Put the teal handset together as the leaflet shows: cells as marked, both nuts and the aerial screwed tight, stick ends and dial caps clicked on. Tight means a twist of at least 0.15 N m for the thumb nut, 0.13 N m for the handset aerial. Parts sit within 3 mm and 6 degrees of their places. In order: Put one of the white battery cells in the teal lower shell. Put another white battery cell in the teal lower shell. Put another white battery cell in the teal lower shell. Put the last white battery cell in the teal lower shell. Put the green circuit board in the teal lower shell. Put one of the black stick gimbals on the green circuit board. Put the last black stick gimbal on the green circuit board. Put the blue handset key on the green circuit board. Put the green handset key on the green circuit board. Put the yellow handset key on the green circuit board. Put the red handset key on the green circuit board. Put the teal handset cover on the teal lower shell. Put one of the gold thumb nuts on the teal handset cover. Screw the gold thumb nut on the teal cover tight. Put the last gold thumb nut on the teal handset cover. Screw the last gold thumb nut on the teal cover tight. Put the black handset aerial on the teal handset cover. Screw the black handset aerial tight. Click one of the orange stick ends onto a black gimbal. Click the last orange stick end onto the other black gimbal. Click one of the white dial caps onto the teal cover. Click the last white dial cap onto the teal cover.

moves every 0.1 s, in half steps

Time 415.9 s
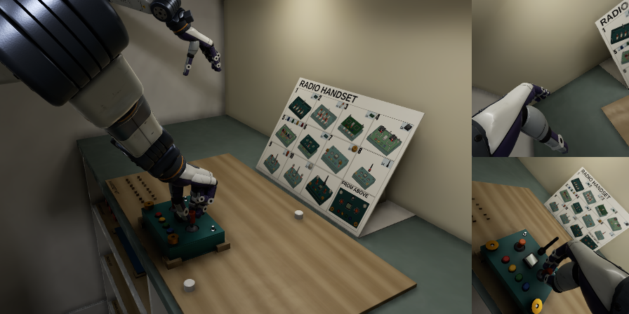C524 R477608422501600503564497577007t515534624i524555625m506557625r490543556l478542551e461511335 L474562566500600500417500444096t515512623i521394624m504394625r487394622l472396602e375494572

R498508499
R500508500
R500508500
R500510500t501507497m500496498l500500501
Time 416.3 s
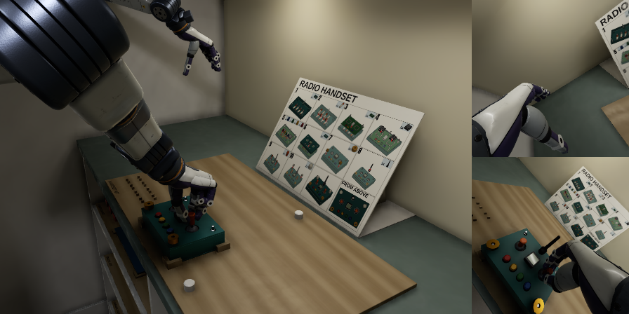C524 R477609422501600503564497577007t515534624i524555625m506557625r490543556l478542551e461511335 L474562566500600500417500444096t515512623i521394624m504394625r487394622l472396602e375494572

Rt501508497i499497499m500495498
Rt501509497i499496499
R500500500l501500500
hold
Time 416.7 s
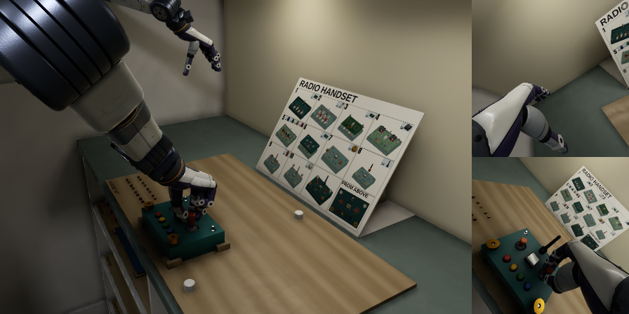C524 R477609422501600503564497577006t515535624i524554625m506557625r490543556l478542551e461512335 L474562566500600500417500444096t515512623i521394624m504394625r487394622l472396602e375494572

Rm499495498
Rt501510497m499494497
hold
hold
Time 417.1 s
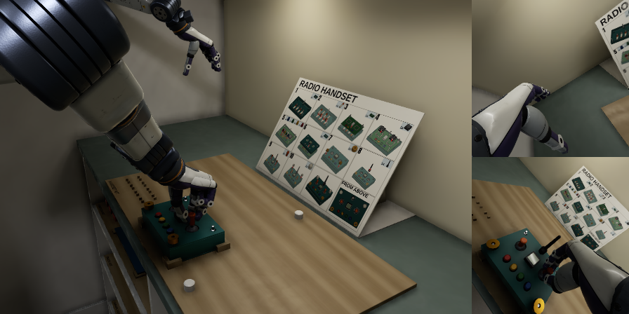C524 R477609422501600503564497577006t515535624i524554625m506557625r490543556l478542551e461512335 L474562566500600500417500444096t515512623i521394624m504394625r487394622l472396602e375494572

Rt501514496i498494498m500492497
R502504499t502519493i498491496m500490496
R500506500
R500510500t502519493m499489495
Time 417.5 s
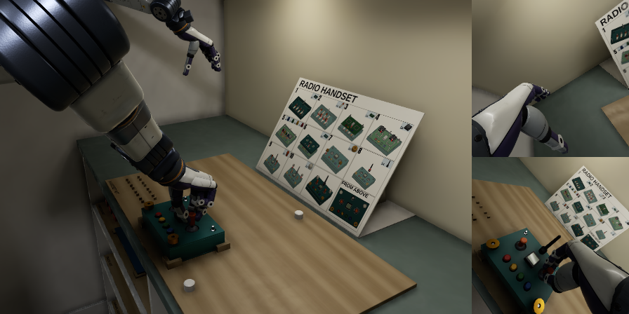C524 R477609422501600503564497577004t515536623i524553625m506557625r490543556l478542551e461512335 L474562566500600500417500444096t515512623i521394624m504394625r487394622l472396602e375494572

R500514500m499489495
R502518499
R502520499
R502522499
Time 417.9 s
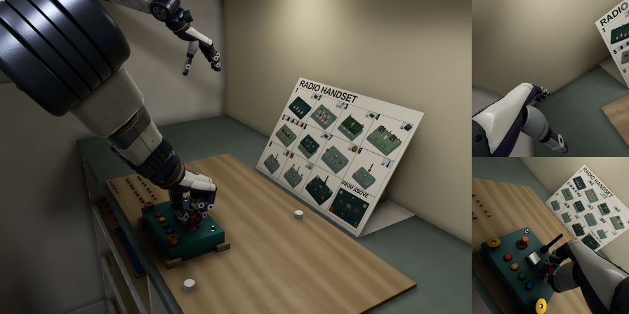C524 R477611422501600504564497577001t516537623i524551624m505555624r490543556l478542551e461513336 L474562566500600500417500444096t515512623i521394624m504394625r487394622l472396602e375494572

R502520499
R502520499t500517494i498495499
R502520499
R502500499
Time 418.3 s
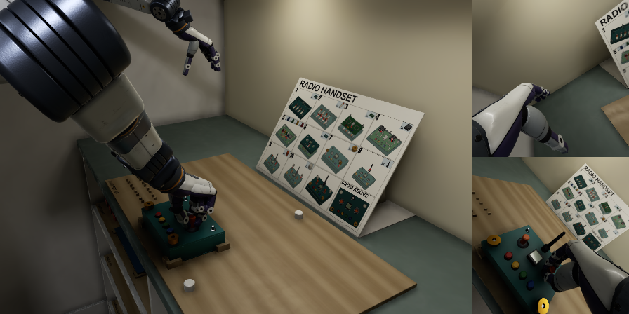C524 R477613422501600504564497577000t517537623i523550624m505555624r490543556l478542551e461515336 L474562566500600500417500444096t515512623i521394624m504394625r487394622l472396602e375494572

Rt501517493i498494497m500492497
hold
Ri498492496m500490495
hold
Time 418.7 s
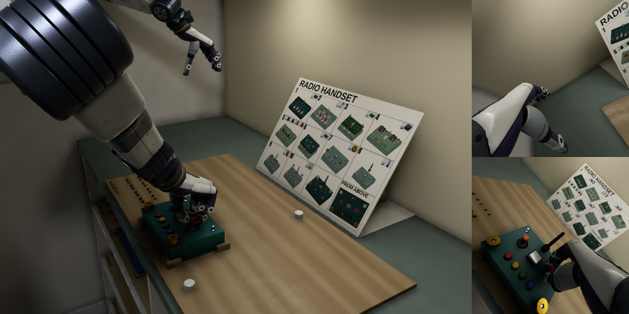C524 R477612422501600503564497577000t517539623i523551624m505556625r490543556l478542551e461514336 L475562566500600500417500444096t515512623i521394624m504394625r487394622l472396602e375494572

hold
R502498499
R502496499
hold
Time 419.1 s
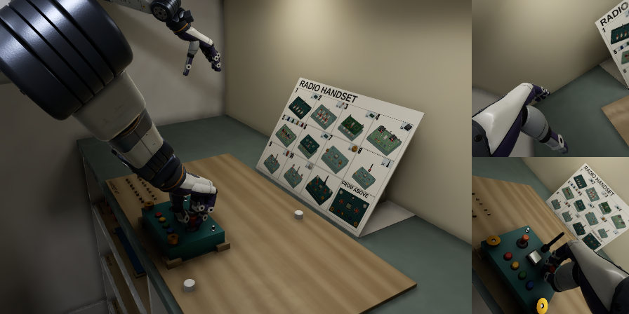C524 R477612422500600503564497577000t517539623i524551624m505555625r490543556l478542551e461514336 L475562566500600500417500444096t515512623i521394624m504394625r487394622l472396602e375494572

hold
R500496500
hold
Rt500515494i498493497
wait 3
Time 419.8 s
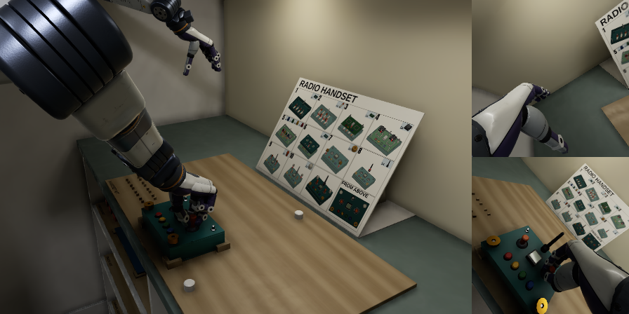C524 R477612422501600503564497577000t517538623i524551624m505555624r490543556l478542551e461514336 L475562566500600500417500444096t515512623i521394624m504394625r487394622l472396602e375494572

hold
Rt500511496i498495498m500493496
R501500502t500503499i499499499m500498499
R501502502t500499500i500501500m500501500
R500500500t500497500i501503500m500503500
R500486500t500495500i501506500m500506500
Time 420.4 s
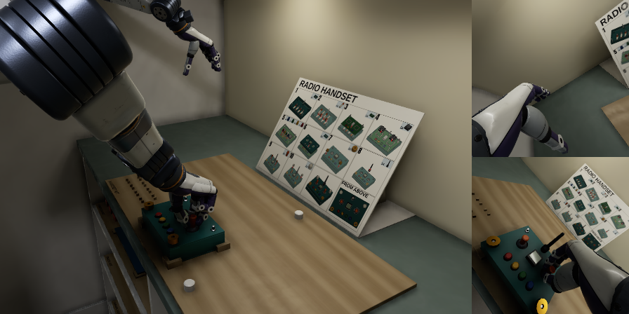C524 R477612422501600503564497577005t517536623i524553624m504558625r490543556l478542551e461514336 L474562566500600500417500444096t515512623i521394624m504394625r487394622l472396602e375494572

R499470498t499483500i501519500m501517500r500500503l500500503
R502452485t499485501i500520501m501516501r500499504l501498505
R502448462t499491501i499513501m501510501r500498507l501497504
R504462424498500501500m501502501l501498504
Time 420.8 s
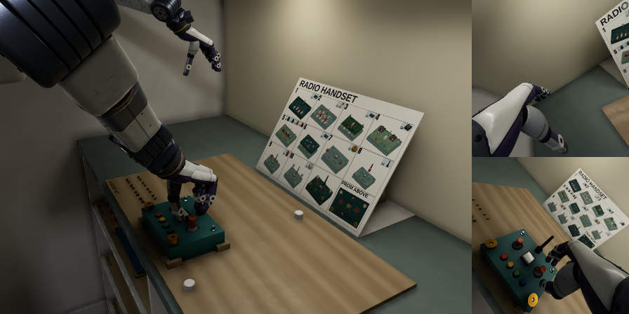C524 R477604418501600503564497576037t516521624i524573625m505574625r490541562l479540556e460506334 L475562566500600500417500444096t515512623i521394624m504394625r487394622l472396602e375494572

R503488391496500501500t499500500m501499500r500500503l500499504
R505520370r500500502l500500502
R506544374496500501500r500500502l500500502
R505562399
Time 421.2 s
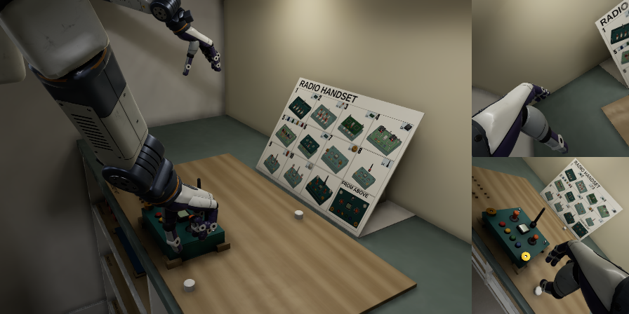C524 R478606398501600501564499576036t515521624i524572625m506573625r490541565l479539559e455492330 L474562566500600500417500444096t515512623i521394624m504394625r487394622l472396602e375494572

R502568433r500499501
R500558465498500501500r500499501
R500538485
R501520498
